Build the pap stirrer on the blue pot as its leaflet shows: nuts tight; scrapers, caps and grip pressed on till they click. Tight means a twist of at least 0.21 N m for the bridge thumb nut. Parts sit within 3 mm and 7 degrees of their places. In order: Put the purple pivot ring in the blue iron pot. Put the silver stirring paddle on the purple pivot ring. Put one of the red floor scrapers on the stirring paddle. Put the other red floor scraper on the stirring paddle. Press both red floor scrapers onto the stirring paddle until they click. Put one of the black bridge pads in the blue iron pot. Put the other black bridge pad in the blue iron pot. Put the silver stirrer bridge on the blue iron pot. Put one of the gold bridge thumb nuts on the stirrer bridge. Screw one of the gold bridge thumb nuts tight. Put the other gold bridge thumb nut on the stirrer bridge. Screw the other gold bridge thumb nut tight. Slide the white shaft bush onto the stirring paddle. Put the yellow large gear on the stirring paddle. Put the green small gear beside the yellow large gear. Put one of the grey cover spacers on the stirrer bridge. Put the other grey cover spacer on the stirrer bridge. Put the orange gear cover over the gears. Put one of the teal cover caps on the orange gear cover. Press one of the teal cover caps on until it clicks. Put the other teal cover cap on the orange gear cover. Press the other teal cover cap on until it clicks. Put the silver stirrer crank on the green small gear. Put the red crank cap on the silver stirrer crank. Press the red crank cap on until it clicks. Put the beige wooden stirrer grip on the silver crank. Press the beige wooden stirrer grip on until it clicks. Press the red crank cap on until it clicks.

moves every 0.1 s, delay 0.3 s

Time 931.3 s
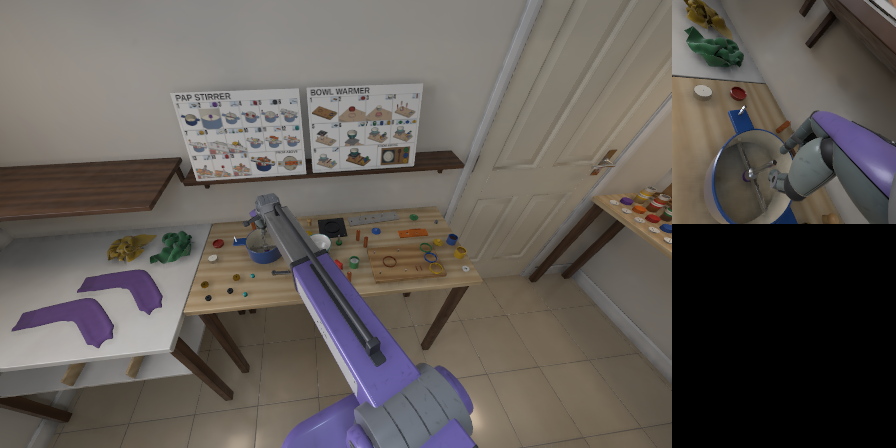C543 R423686440501600501438500578010t515527622i515568623m506536586r491532579l482532570e455634398

Rt500491502i501511501m499505509
Rt500478502i503522499m499520527
Rt500471500i506528497m499547534
Rt500472498i504521497m501555526
Ri506515497m501544511
Rm501527501
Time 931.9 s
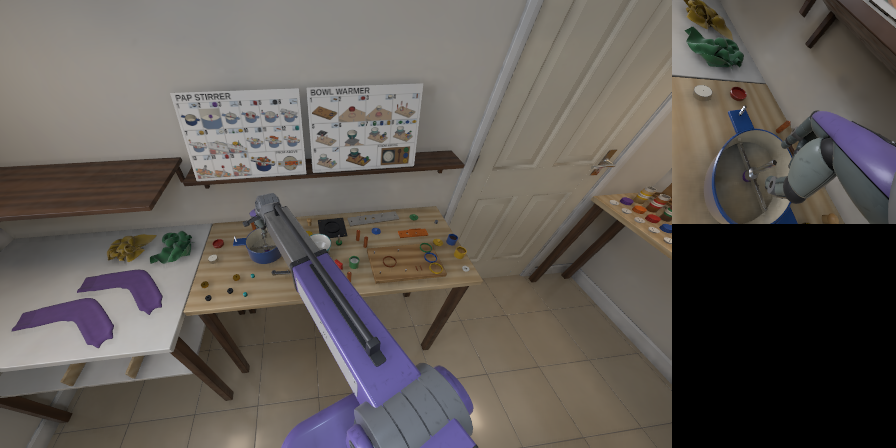C543 R423686440501600501438500578037t515513624i517584623m505547605r491532579l482532570e455634398

Rm501513499
hold
R505499497500502500500t500504500i500496501m500495500
R511499493500505500500t500507500i500493502m500490500
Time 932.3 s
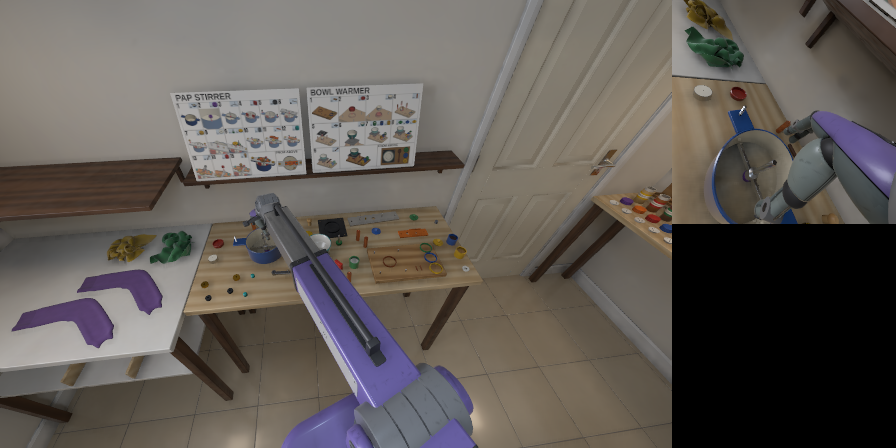C543 R423686440501600501438500578093t515491622i523603619m506601623r491532579l482532570e455634398

R518499488501510500500t500510500i500491503m500488500
R523500484501514499500t500511500i500493502m500489500
R527502482501517499500t500511500i500493502m500489500
R529504481500518498500t500511500i500492501m500489500
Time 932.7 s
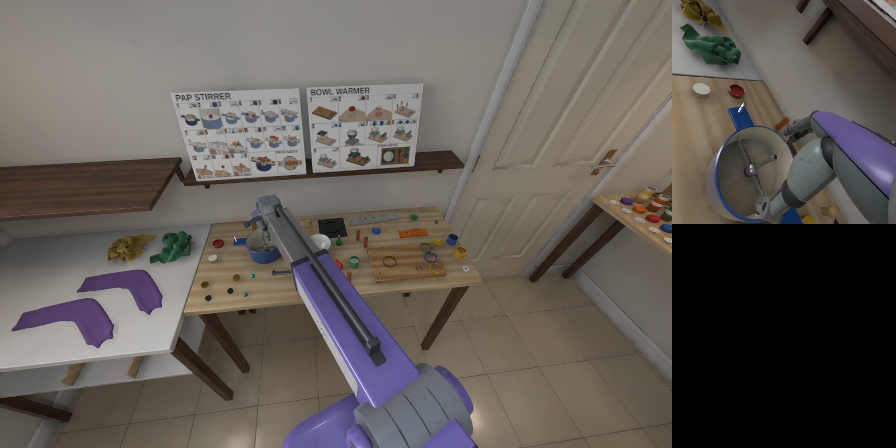C543 R425687439501600501442500581087t515496622i524598621m506597623r491532579l482532570e456634397

R531506481500519498500t500509500i500491501m500489500
R530506481501519498500t500507500i500490500m500489500
R529507481501518498500t500506500i500490500m500489500
R529508481500518497500t500506500i500489500m500495500
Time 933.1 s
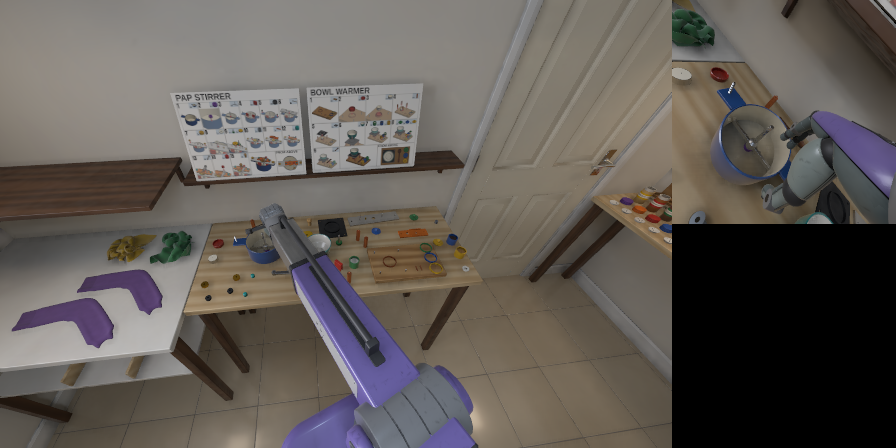C543 R437688431503600502463500593062t515509622i524588623m506583623r491532579l482532570e461635386

R530508481499519497500t500506500i500490500m500496500
R530507481500519498500t500507500i500495500
R529507481500518498500t500507500i500496500
R530508481499519497500t501504498i500495499m500495498r500499498l501500499
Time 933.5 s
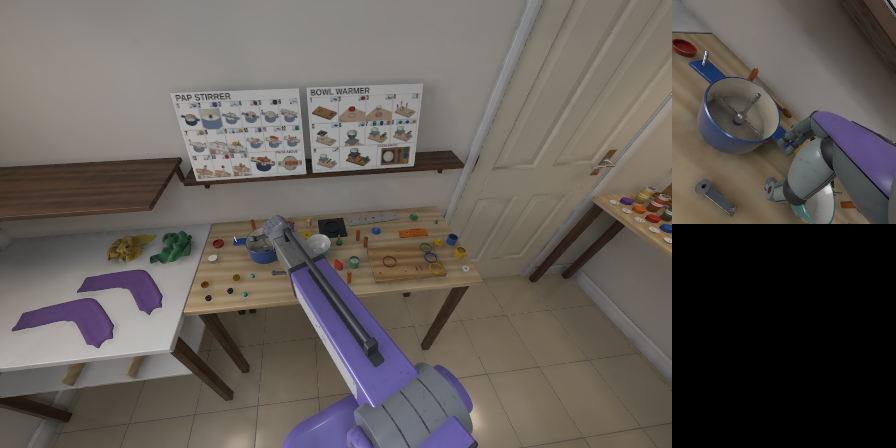C543 R449692423506600501489500599042t515517622i524575623m506572623r491532579l482532570e465638375

R530508482499519497500t500500499i500498500m500499500r500500499l500500501
R530508482499519498500t500501500l500500501
R529508482499518498500t500510498i499497499m500497499r500500498l501500500
R528508482499518498500t500500501i500501500m500501500r500500499l500500501
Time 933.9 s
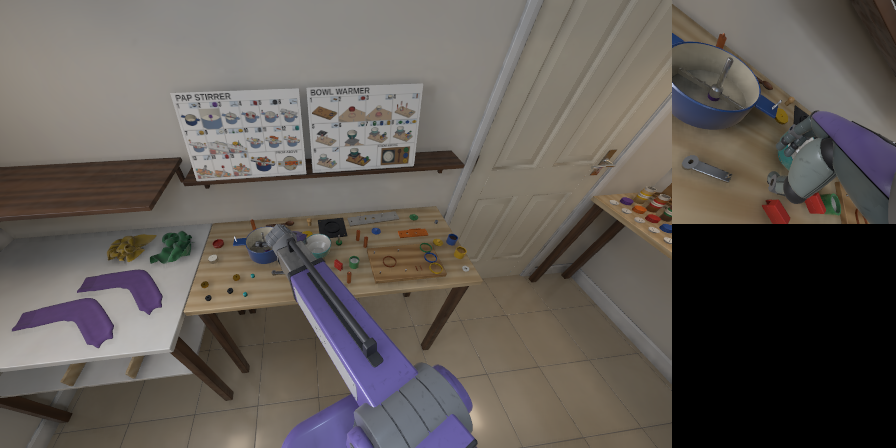C543 R461695415508600499516500599030t515524621i524569623m506568622r491531578l482532570e468640368

R524506485499515498500t500501500i500500501m500500499
R519505489499511498500t500496501i501503501m500503501l500500501
R512503493499507499500i500501500
hold
